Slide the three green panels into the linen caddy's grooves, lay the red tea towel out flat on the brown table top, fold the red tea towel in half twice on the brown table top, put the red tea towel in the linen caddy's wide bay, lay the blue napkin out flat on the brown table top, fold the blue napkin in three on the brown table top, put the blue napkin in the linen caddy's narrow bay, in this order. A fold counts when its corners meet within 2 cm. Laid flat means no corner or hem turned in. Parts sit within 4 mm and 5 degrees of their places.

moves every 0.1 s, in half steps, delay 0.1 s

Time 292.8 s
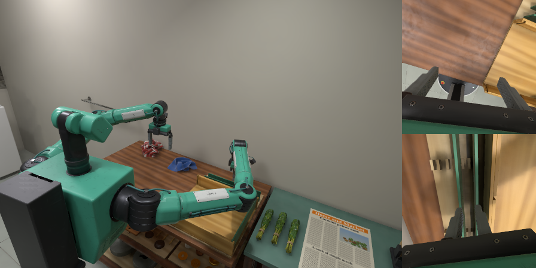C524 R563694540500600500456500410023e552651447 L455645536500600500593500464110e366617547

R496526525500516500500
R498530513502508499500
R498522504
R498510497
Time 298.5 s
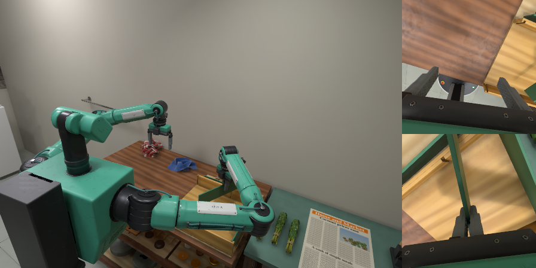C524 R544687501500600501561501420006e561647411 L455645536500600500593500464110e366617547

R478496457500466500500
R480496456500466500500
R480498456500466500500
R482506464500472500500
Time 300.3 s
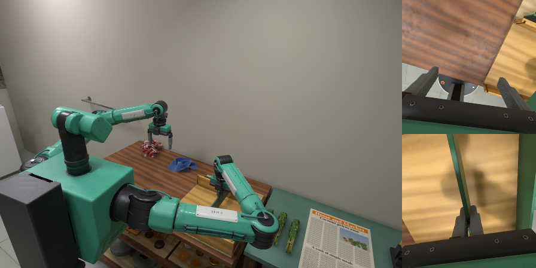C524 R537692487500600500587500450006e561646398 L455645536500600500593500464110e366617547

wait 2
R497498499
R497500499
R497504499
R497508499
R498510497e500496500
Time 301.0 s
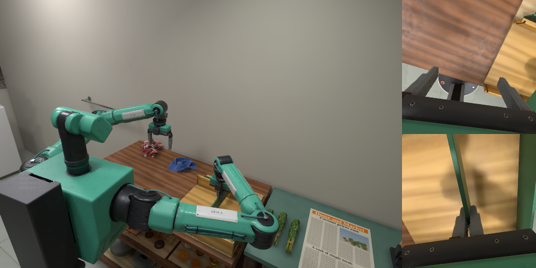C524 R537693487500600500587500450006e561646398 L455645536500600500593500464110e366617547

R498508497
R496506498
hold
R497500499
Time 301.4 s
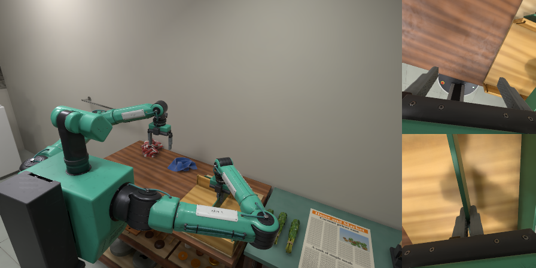C524 R537695487500600500587500450006e561645397 L455645536500600500593500464110e366617547

hold
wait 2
R497500499
R497504499
R497512499
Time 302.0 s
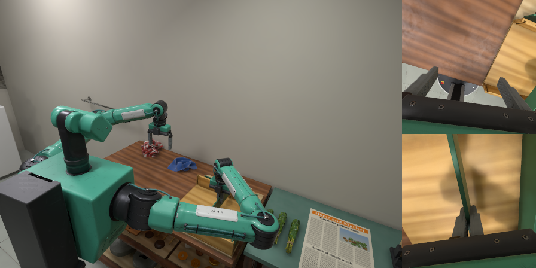C524 R537696487500600500587500450006e561646397 L455645536500600500593500464110e366617547

R497518499
R497522499
R497526499
R497528499
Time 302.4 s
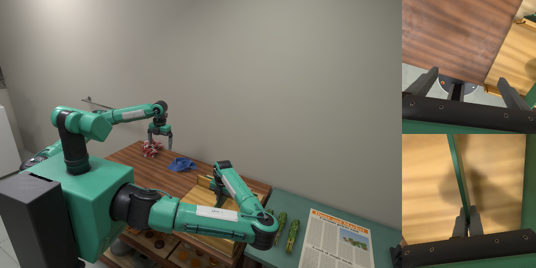C524 R537700487500600500587500450006e561647397 L455645536500600500593500464110e366617547

R497528499
R497524499
R497520499
R497512499
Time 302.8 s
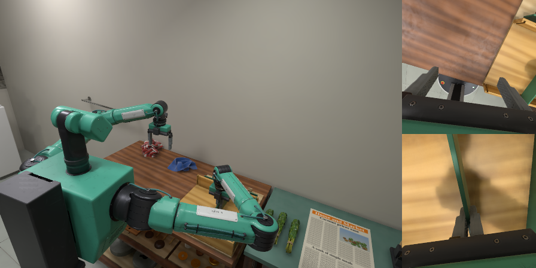C524 R537707487500600500587500450006e561648397 L455645536500600500593500464110e366617547

R497506499
R497504499
R496504498
R496504498
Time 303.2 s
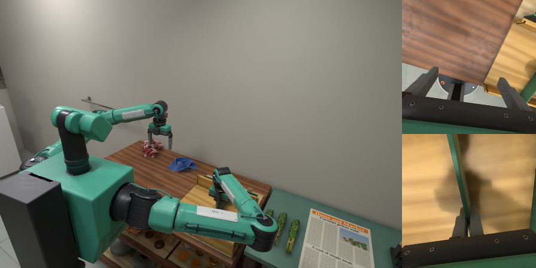C524 R537709487500600500587500450006e561649397 L455645536500600500593500464110e366617547

R497504499
R497504499
R497504499
R497504499
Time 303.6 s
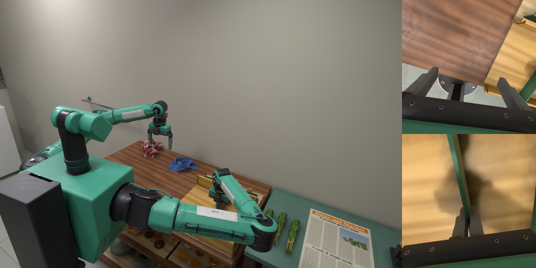C524 R537710487500600500587500450006e560649397 L455645536500600500593500464110e366617547

R497506499
hold
hold
R497502499
R497500499502500499519
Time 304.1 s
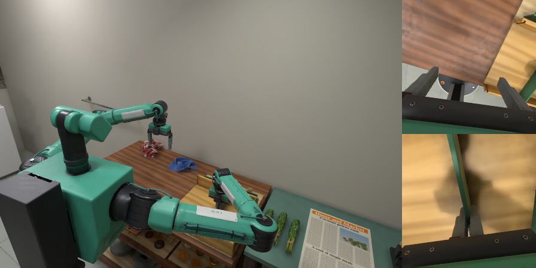C524 R537711487500600500587500450006e560649398 L455645536500600500593500464110e366617547

R497498499
hold
hold
hold
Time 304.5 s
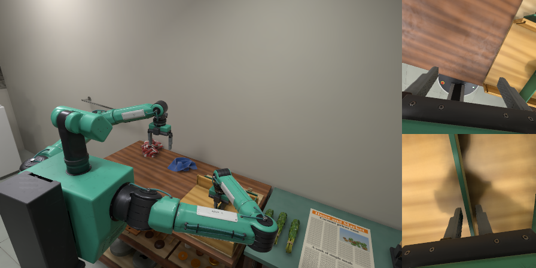C524 R537711487500600500587500450025e560649397 L455645536500600500593500464110e366617547

R499490498
R499480498
R496464498
R496452498
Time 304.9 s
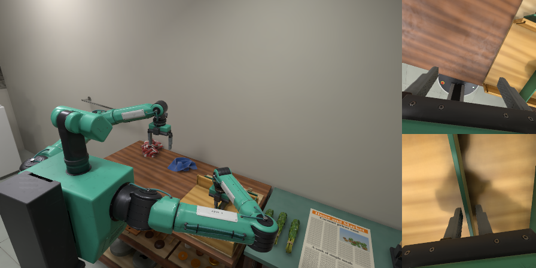C524 R537708487500600500587500450025e560649397 L455645536500600500593500464110e366617547

R497444499
R497446499
R498456501
R497472499
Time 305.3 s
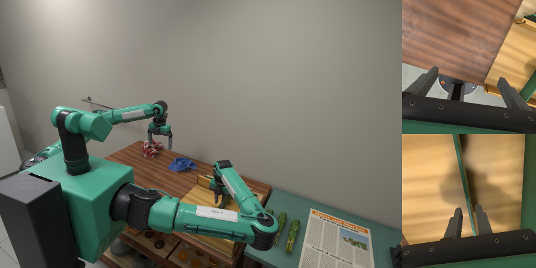C524 R537697487500600501587500450025e561646397 L455645536500600500593500464110e366617547

R497486499
hold
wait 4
R497500499
hold
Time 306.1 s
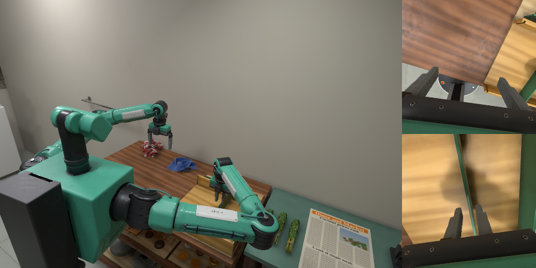C524 R537695487500600500587500450025e561646397 L455645536500600500593500464110e366617547

hold
hold
R499498503500504500500 L490500499
R502498508500508500503 L483502498500500500496e484490500
R504496516500514500500e502500520 L471506498e470478501
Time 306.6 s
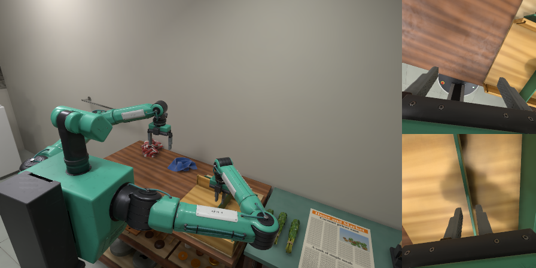C524 R537695487500600500586500449025e561646397 L454646536500600500593500464110e366617547

R507494524500522500495 L462506498500500500496e457472501
R510494529500528500500 L452508500e448472502
R512498533500532500500 L446512498500500500496e443478500
R513498534500534500500 L443514498
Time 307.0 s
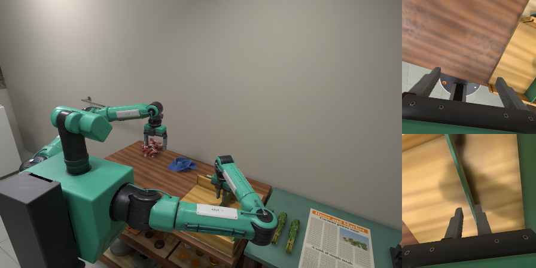C524 R539695492500600500577500437023e561646402 L447647536500600500593500464102e357611547

R513496534500534500500 L443514498500500500496
R514496536500534500500 L444514499
R512496537502534499503 L444512499499500498497e446508503
R513496534501534497500 L443512498
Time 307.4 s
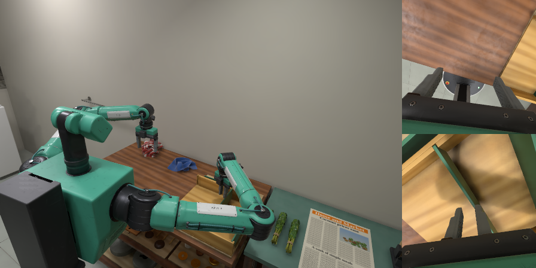C524 R542695500499600500559500419023e561649409 L436651536500600500593500464094e345612548

R513496534499534498495 L442512496500500500496
R511496535500534500500 L443514498
R512496537502534499500 L444512499500500500496
R512496537502534499500 L443512498
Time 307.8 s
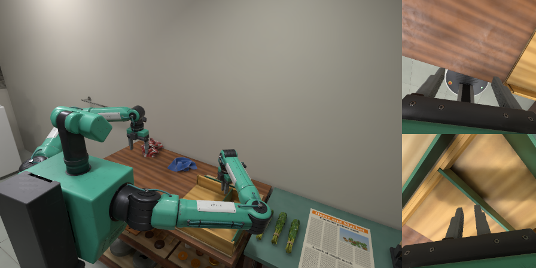C524 R545694508500600500537500407021e560650417 L424654536500600500593500464087e333614548

R513496534500534500500 L442514496500500500496
R513496534500534500500 L443514498
R511496535502534499497 L443514498498500501496
R511496535502534499500 L443514498
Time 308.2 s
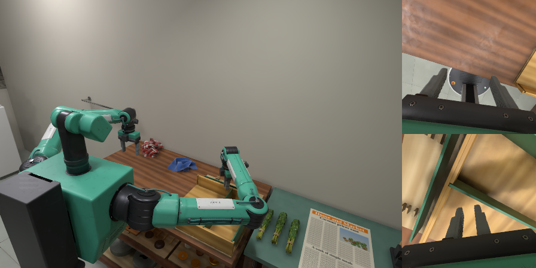C524 R548694516499600500512500401021e559651424 L412657535501600500593499464079e321617546

R513496534500532500500 L443514498500500500497e447510484
R513496534500532500500 L444514499
R513496534499534498500 L446512498500500500496
R513496534501534497500 L443512498
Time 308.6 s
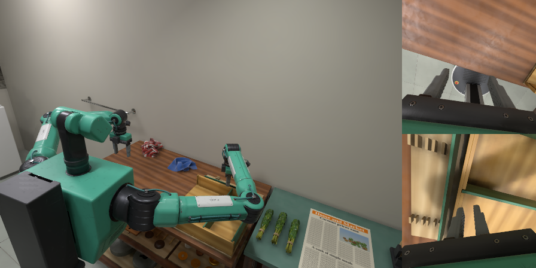C524 R551694524499600500487500401018e557652431 L401661535501600500593499464072e309620543

R513498534502534499503 L443514498500500500496
R511496535502534499500 L443514498
R512500533500532500495 L446512498500500500497
R509514525500524500500 L451512498
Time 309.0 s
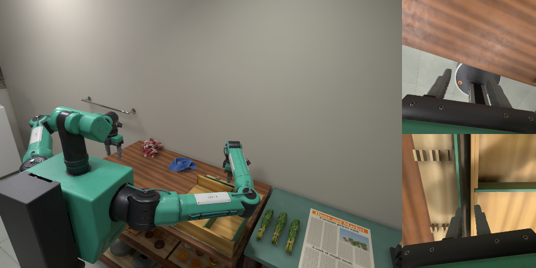C524 R554694532500600500462500407021e555652439 L389664535501600500593499464064e297623538

R506528515502516499500 L458510499
R504532507 L470506496e477502483
R501524502 L482504496
R499512498500500500500
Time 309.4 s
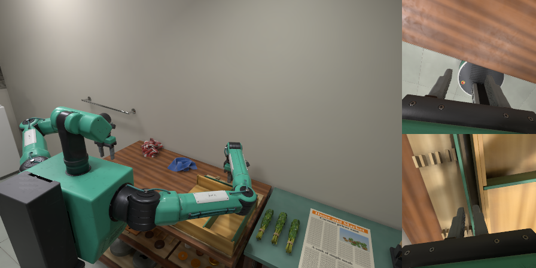C524 R556699536500600500450500413016e553654443 L381666535501600500593499463061e288626533

L496500498501500502503
hold
hold
L499498498500500500496
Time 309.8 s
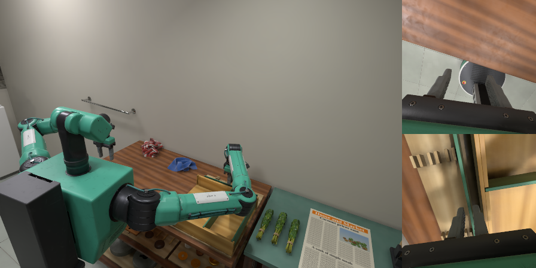C524 R556700536500600500450500413016e553655443 L380666534500600500593500463064e288626532

hold
hold
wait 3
R501498497 L498496497
hold
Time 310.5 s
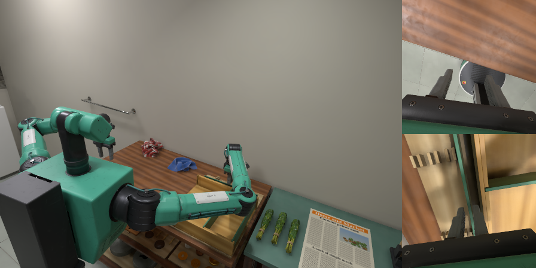C524 R556700536500600500450500413016e553655443 L380666534500600500593500463060e288626532

hold
hold
R499500498
R499506498
R499516498
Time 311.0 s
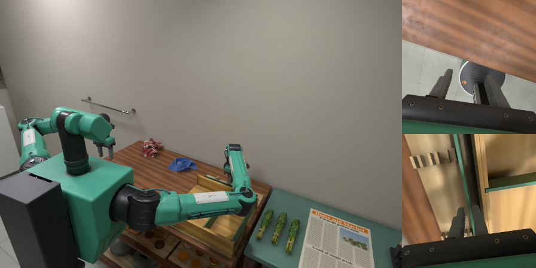C524 R556701536500600500450500413016e553655443 L380666534500600500593500463060e288625532

R499524498
R499530498
R499532498
R499532498
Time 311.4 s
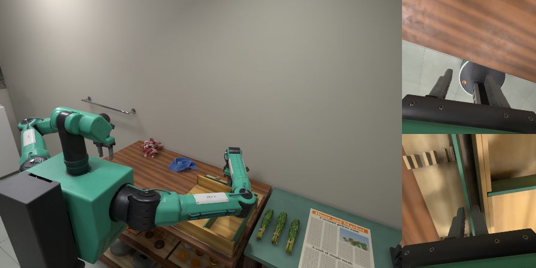C524 R556707536500600500450500413016e553657442 L380666534500600500593500463060e288625532

R499528498
R499518498
R497510499
hold
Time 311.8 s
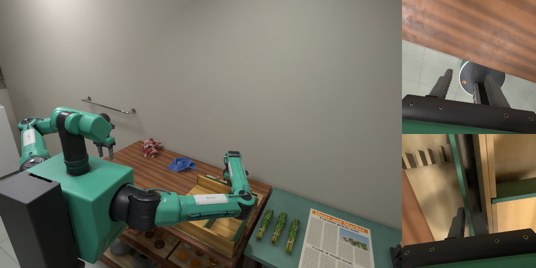C524 R556712536500600500450500413016e552659442 L380666534500600500593500463060e288625532

hold
hold
R501498497500500500485
hold
R499498498
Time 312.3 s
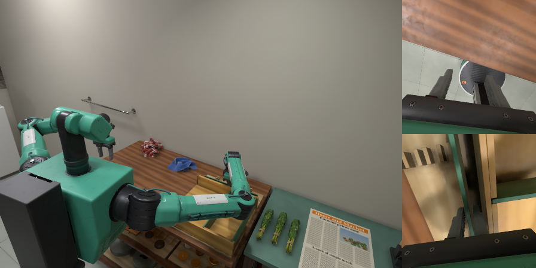C524 R556712536500600500451500413009e552659442 L380666534500600500593500463060e288625532

hold
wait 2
R499488498
R499476498
R499454498
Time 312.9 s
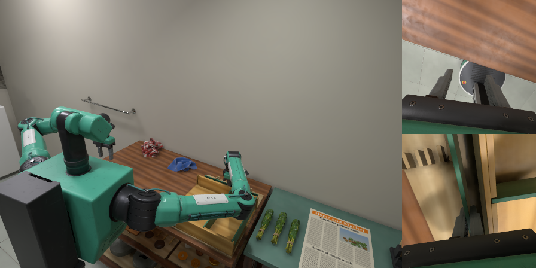C524 R556711536500600500451500413006e552659442 L380666534500600500593500463060e288625532

R497434499
R497416499
R496410498500498500500
R487420494500492500500
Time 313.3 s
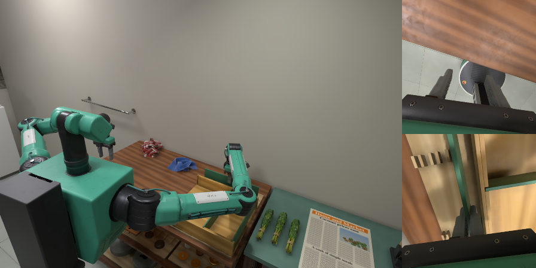C524 R556697536500600500451500413006e553654443 L380666534500600500593500463060e288625532

R474440491500486500500e502472503
R463466487500476500500
R452486484500468500500
R447498484500466500500
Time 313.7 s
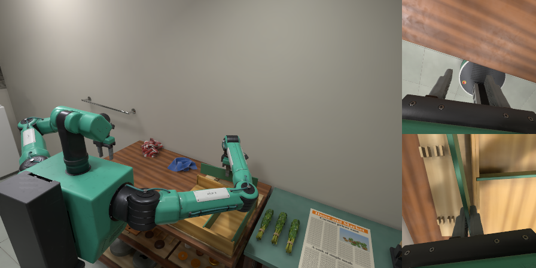C524 R550687534500600500463500407006e554649442 L380666534500600500593500463060e288625532

R445498485500466500500
R447498484500466500500
R446498482498464501500
R446498482498464501500
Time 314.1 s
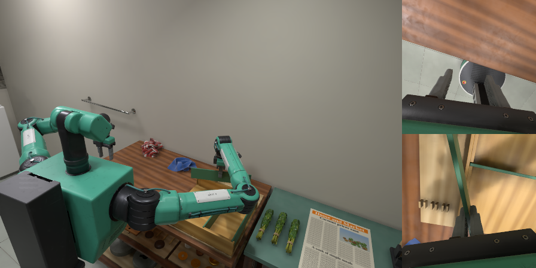C524 R539687531500600501488501401006e555649440 L380666534500600500593500463060e288625532

R447498484500466500500
R447498484500466500500
R446496482500466500500
R446496482500466500500
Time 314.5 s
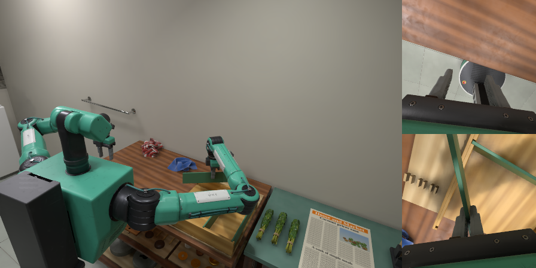C524 R526687527501600500517500401006e555650440 L380666534500600500593500463060e288625532

R446498482500466500500
R446498482498466501500
R446498482498466501500
R447498484501464502500
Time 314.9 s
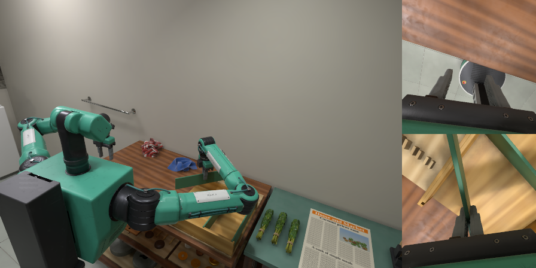C524 R516687524500600500539500408006e554651441 L380666534500600500593500463060e288625532

R447498484501464502500
R446498482500466500500
R446498482500466500500
R449498483500466500500
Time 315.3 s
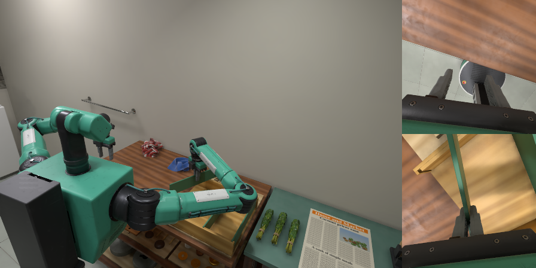C524 R505687521500600500561500421006e554651443 L380666534500600500593500463060e288625532

R447496484500466500500
R447496484500466500500
R449500483500466500500
R457508485500472500500
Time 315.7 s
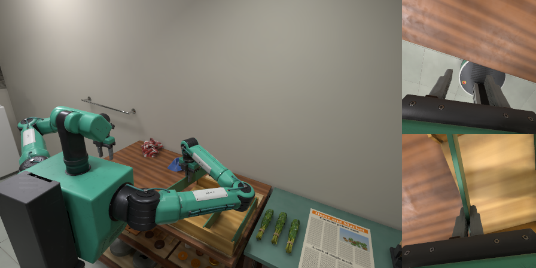C524 R494687517500600500579500439006e552652446 L379666534500600500593500463060e288625532

R469518490500480500500
R483522494498490501500
R494522497
hold
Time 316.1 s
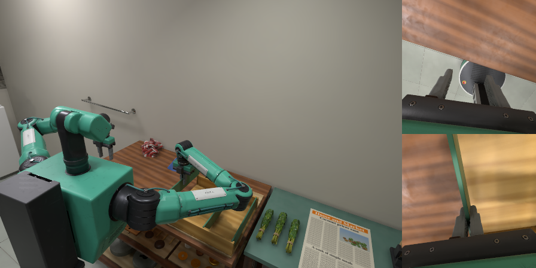C524 R488691516500600500586500450006e550654449 L379666534500600500593500463060e288625532

R501502497
hold
hold
R499500498
hold
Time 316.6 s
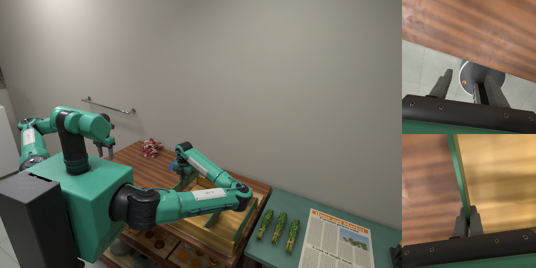C524 R489692516500600500586500450006e550655449 L379666534500600500593500463060e288625532

R499502498
R499504498
R499508498
R499508498
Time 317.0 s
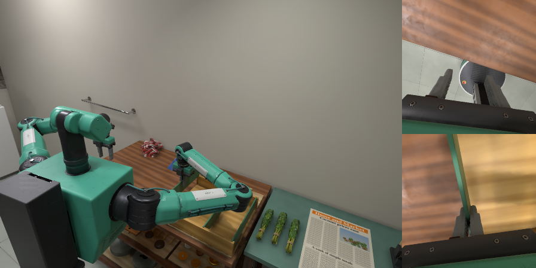C524 R488693516500600500586500450006e550655449 L379666534500600500593500463060e288625532

R500508496
R500506496
R499504498
R499502498
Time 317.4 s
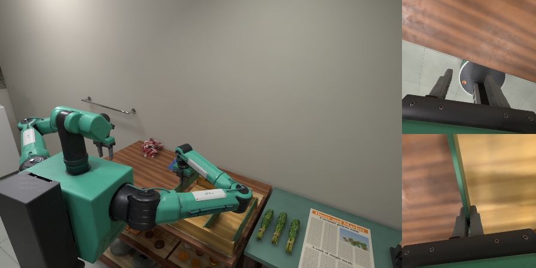C524 R488695516500600500586500450006e550656448 L379666534500600500593500463060e288625532

hold
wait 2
R501500497
R501506497
R501512497
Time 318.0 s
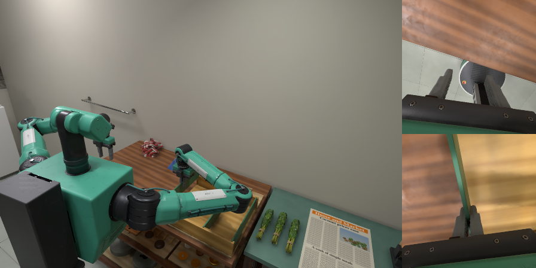C524 R488696516500600500586500450006e550656448 L379666534500600500593500463060e288625532

R499518498
R499524498
R499528498
R499528498
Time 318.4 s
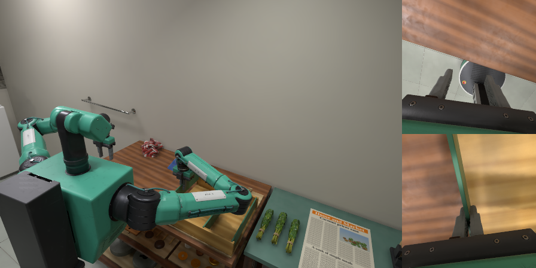C524 R488700516500600500586500450006e550658447 L379666534500600500593500463060e288625532

R499526498
R499524498
R499522498
R501516497
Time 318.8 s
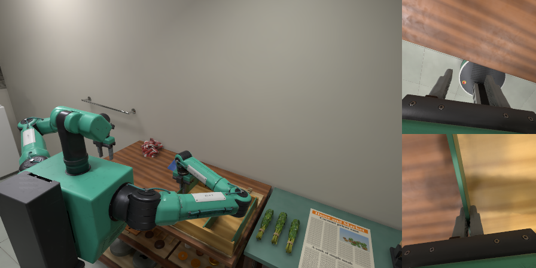C524 R488706516500600500586500450006e550661447 L379666534500600500593500463060e288625532

R501508497
R499502498
R499502498
R500504500
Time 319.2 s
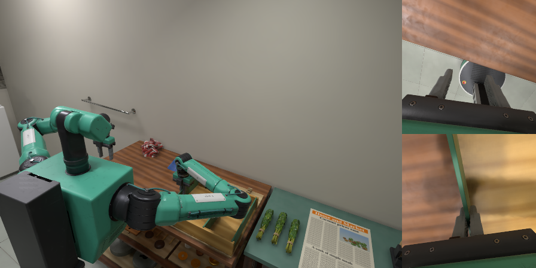C524 R488709516500600500586500450006e550662446 L379666534500600500593500463060e288625532

R502504499
R499504498
R499504498
R499504498
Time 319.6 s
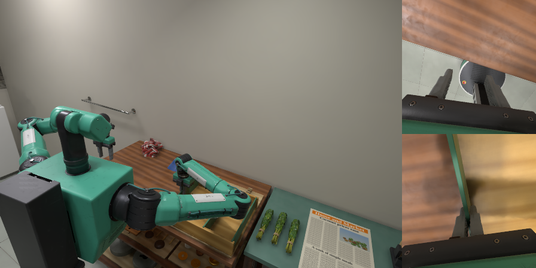C524 R488710516500600500586500450006e550662446 L379666534500600500593500463060e288625532

R501504497
R500506496
R500508496
hold
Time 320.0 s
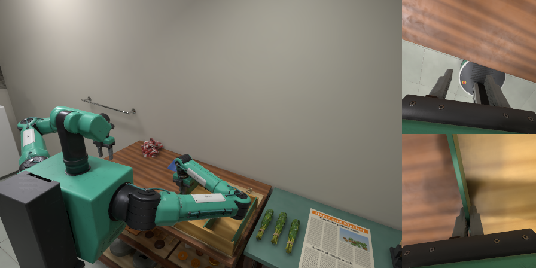C524 R488710516500600500586500450006e550663446 L379666534500600500593500463060e288625532

hold
R498504497
R500502496500500500519
R500500496 L499498498
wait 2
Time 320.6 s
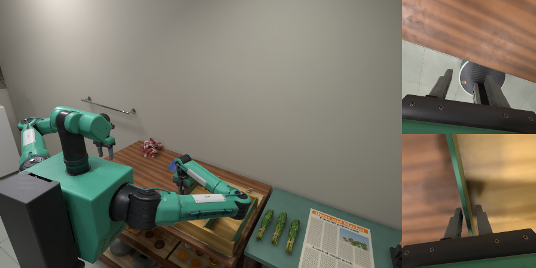C524 R488711515500600500586500450025e550663446 L379666534500600500593500463060e287625532

R499496498
R500488500
R500476500
R499456498
